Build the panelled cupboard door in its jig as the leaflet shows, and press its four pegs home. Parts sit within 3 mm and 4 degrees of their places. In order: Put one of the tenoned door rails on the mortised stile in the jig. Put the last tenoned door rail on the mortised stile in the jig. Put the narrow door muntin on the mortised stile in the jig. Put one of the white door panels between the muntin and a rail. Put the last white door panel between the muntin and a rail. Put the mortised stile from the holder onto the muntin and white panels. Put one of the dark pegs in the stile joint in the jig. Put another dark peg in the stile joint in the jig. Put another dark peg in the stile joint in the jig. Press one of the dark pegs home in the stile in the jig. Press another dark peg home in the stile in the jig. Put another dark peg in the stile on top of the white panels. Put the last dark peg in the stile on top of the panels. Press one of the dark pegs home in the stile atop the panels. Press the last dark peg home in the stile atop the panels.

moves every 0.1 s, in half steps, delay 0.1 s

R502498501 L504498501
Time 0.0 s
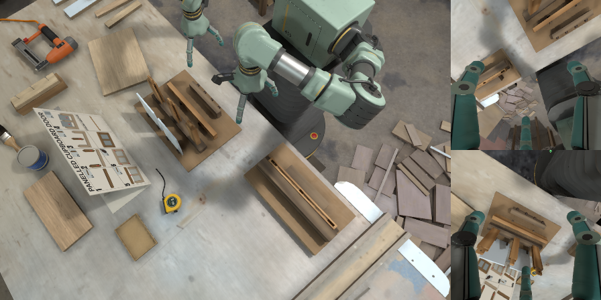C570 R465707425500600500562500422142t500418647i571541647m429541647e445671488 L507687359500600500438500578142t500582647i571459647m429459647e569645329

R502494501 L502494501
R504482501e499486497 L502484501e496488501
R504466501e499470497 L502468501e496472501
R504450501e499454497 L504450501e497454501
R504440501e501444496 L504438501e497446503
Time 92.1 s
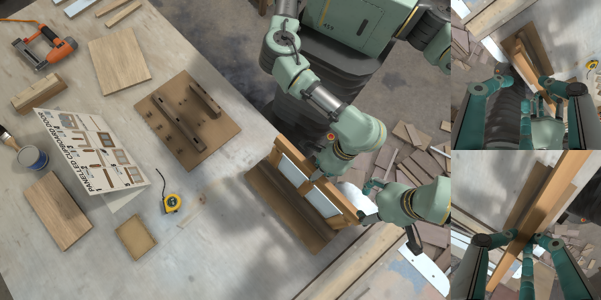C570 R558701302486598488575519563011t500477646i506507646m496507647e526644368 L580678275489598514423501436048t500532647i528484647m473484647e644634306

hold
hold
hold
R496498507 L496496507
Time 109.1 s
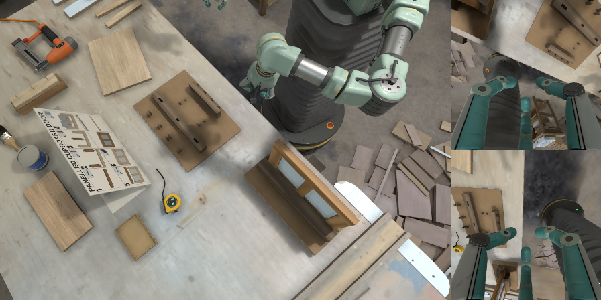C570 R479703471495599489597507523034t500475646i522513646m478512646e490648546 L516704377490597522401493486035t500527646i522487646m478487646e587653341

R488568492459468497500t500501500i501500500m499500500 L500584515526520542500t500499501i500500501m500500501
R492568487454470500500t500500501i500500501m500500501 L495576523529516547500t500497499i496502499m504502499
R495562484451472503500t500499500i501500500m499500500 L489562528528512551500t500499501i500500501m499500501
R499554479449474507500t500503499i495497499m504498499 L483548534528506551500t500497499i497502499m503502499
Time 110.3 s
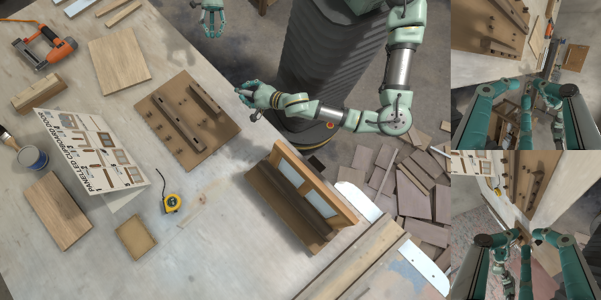C570 R475728456497559419579551534027t500478647i518511647m481511646e504686569 L503728389426545551437428472027t500522647i518489646m482489646e614695341

Le482454486
L502498501e479454487
Le480458489
Le480460491
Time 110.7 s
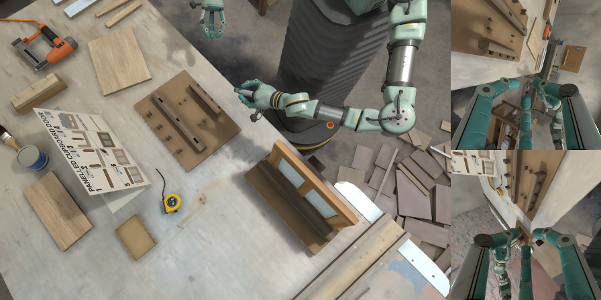C570 R475728456496558419578552534028t500478647i519511647m481511647e505687569 L503728389426544551438427472028t500522647i519489647m481489647e612686338

Le482460492
Le481464494
Le480468496
Le484476497
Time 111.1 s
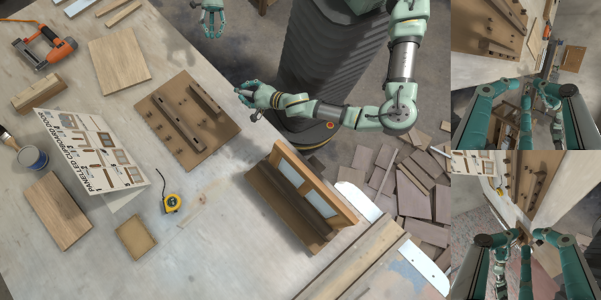C570 R475728456496558419578552534028t500478647i519511647m481511647e505687569 L503728389426544550438427472028t500522647i519489647m481489647e610679336

Le486478498
Le485484500
Le485482500
hold
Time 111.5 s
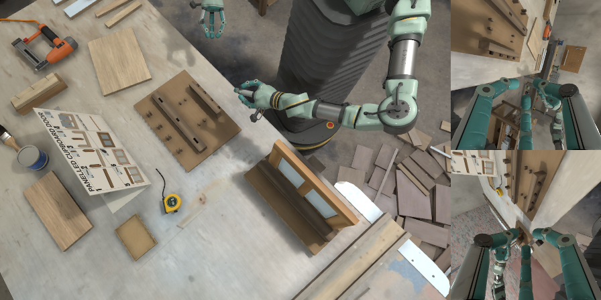C570 R475728456496558419578552534028t500478647i519511647m481511647e505687569 L503728389426544550438427472028t500522647i519489647m481489647e608674336

R496504492490502505500t500501500 L493502502502492507500t500499500
R486516479476508515500 L475512498506480521500
R474530471464514526500 L463526492509466532500e511610525
R467538471462522532500 L459538483505458535500e514630536
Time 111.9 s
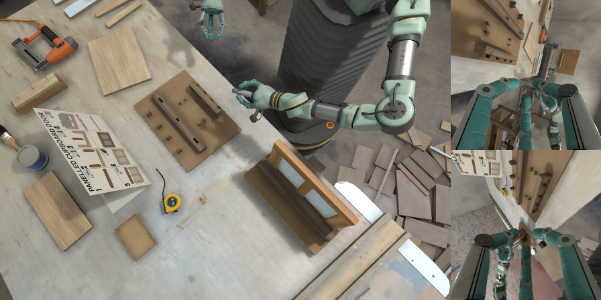C570 R473729454491551415576559527028t500478647i519511647m481511647e506690569 L500729389420537546445423466027t500521647i519489647m481489647e607675336

R464542476467526536500 L464546476500452532500e505620542
R469544478474528536500e563622468 L468552475494452525500
R470550482481530538500 L473558479489452520500
R473558487490534539500 L477566486482450515500
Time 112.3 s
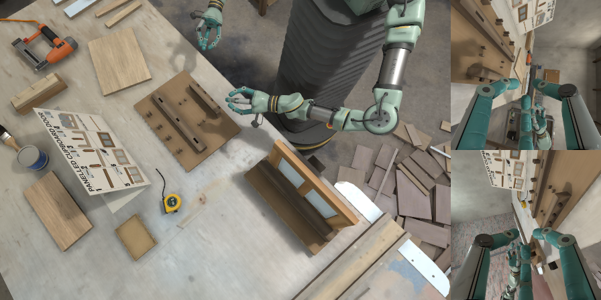C570 R466737449470530410564577504028t500479647i519511647m481511647e513705566 L492737384405522522471416455027t500521647i519489647m481489647e608696342

R475564492497538541500m500499500 L481570494477450512500
R482568492505538542500e639642400 L489574503471450505500
R490570493513538544500e642624386 L496572513464454501500
R501564492519534544500e638598378 L502562526459458497500
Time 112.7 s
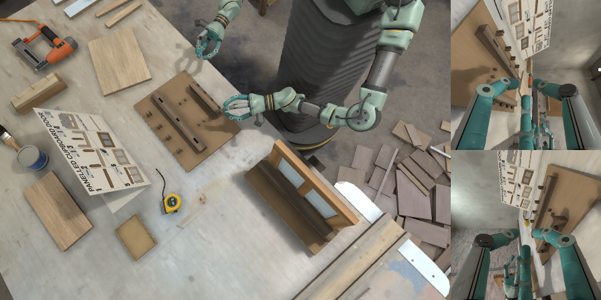C570 R461748447445518418542590492027t500479647i519511647m481511647e533732554 L489750382402516490489408462027t500521647i519489647m481489647e603711352

R512558489522530543500e626574383 L504552535455462496500
R517546487523526541500e606550391 L505536544457468497500
R518536485521520534500e584532407 L504526547461476496500
R516522488517514526500 L505512542472484497500
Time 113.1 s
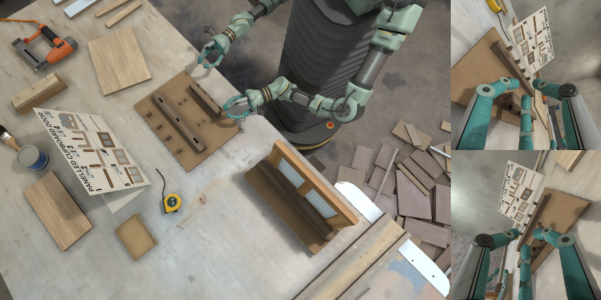C570 R462758445428512431516599500027t500479647i519511647m481510647e555746534 L489759387407512465493401485027t500521647i519489647m481489647e597724367

R513510494512510516500 L505504531480490498500
hold
R504498499 L502498507
hold
